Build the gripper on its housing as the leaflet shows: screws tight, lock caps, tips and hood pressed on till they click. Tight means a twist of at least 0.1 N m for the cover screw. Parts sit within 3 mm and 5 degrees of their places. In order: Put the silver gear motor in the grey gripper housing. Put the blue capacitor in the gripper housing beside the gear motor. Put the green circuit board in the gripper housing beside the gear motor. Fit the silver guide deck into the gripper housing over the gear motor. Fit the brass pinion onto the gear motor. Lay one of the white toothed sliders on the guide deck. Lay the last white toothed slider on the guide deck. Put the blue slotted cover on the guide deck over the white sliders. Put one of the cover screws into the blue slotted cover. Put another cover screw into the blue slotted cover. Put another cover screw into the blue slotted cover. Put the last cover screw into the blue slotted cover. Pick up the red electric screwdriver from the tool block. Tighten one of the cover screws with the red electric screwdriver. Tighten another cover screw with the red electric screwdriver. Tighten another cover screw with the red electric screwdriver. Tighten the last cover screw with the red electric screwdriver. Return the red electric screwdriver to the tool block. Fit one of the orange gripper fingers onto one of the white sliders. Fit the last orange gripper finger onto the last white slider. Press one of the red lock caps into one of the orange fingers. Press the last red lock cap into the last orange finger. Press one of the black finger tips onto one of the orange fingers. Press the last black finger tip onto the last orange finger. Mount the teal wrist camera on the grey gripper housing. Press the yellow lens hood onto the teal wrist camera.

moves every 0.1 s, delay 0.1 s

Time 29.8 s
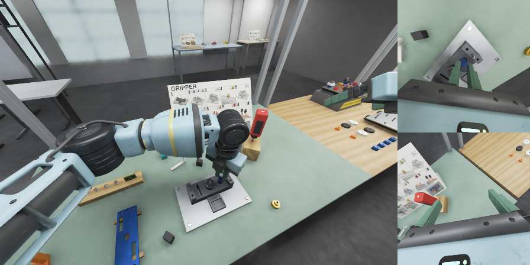C540 R606544334510570571599500485110e643536238 L519604314500600500579500438016e444551300 E500540

L500504500
L500504500
hold
hold
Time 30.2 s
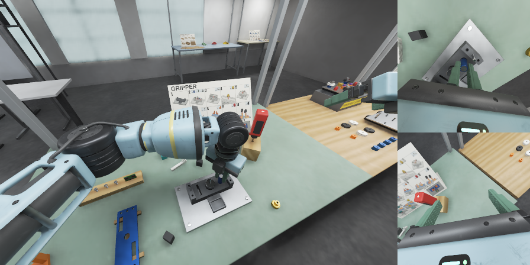C540 R606544334510570571599500485110e643536238 L519605314500600500579500438016e444552300 E500540

L500498500
L500496500
L500496500
L500498500
L500500501
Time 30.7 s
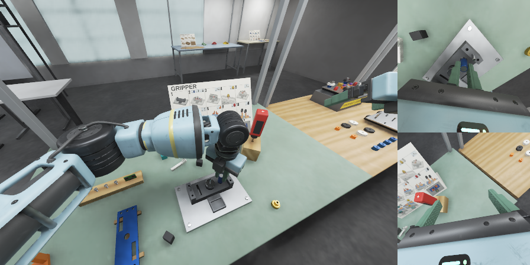C540 R606544334510570571599500485110e643536238 L519604314500600500579500438016e444552300 E500540

L501502501e501497500
L501504500
L500504500
hold
